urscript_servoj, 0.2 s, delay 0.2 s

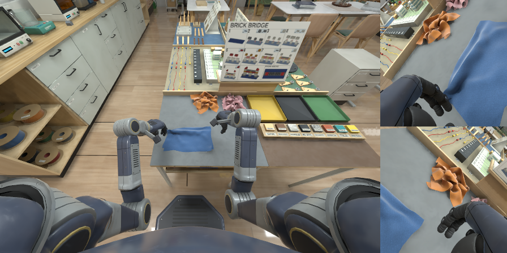R joints -22 17 21 109 0 -88 -10, 488 -159 102, 0 0 -100, 99 15 0, 40, tips 15 19 125, 23 74 125, 6 74 125, -10 40 66, -21 39 59. L joints -21 10 26 110 16 -88 -32, 455 156 68, 0 1 -100, -87 49 0, 17, tips 16 -33 123, 24 -64 125, 6 -65 124, -10 -40 65, -21 -39 59. Torso joints 533. Base. Head 0 54. Camera 105 0 645, 58 0 -81, 0 -100 0
servoj([-0.3838, 0.2975, 0.3747, 1.9083, -0.0080, -1.5436, -0.1680]) # right
rq_move(149) # right
set_thumb([0.015, 0.019, 0.125]) # right
set_index([0.023, 0.074, 0.125]) # right
set_middle([0.006, 0.074, 0.125]) # right
set_ring([-0.010, 0.040, 0.066]) # right
set_little([-0.021, 0.039, 0.059]) # right
servoj([-0.3653, 0.1769, 0.4576, 1.9118, 0.2755, -1.5275, -0.5578]) # left
rq_move(209) # left
set_thumb([0.016, -0.033, 0.123]) # left
set_index([0.024, -0.064, 0.125]) # left
set_middle([0.006, -0.065, 0.124]) # left
set_ring([-0.010, -0.040, 0.065]) # left
set_little([-0.021, -0.039, 0.059]) # left
set_torso([0.533])
set_base([0.000, 0.000, 0.0000])
set_head([0.0013, 0.9492])

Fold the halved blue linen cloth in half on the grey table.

rq_move(148) # right
set_thumb([0.015, 0.019, 0.124]) # right
set_index([0.023, 0.075, 0.125]) # right
set_little([-0.022, 0.039, 0.060]) # right
servoj([-0.3614, 0.1041, 0.4455, 1.8679, 0.4045, -1.4891, -0.7355]) # left
rq_move(192) # left
set_thumb([0.015, -0.028, 0.125]) # left
set_index([0.023, -0.066, 0.125]) # left
set_middle([0.006, -0.066, 0.125]) # left
set_ring([-0.010, -0.040, 0.066]) # left
set_little([-0.021, -0.039, 0.060]) # left
